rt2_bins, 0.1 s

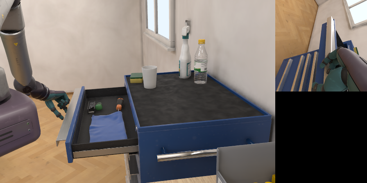R 516 398 5, 30 -30 -91, 85 52 11, 24, tips 15 20 125, 15 74 125, 7 44 74, -10 40 66, -22 39 60. Camera -91 -523 445, 74 60 -32, 62 -78 -4

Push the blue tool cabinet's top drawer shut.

0 134 122 128 128 128 128 192 128 128 128 128 128 128 128 128 128 128 128 128 128 128 128
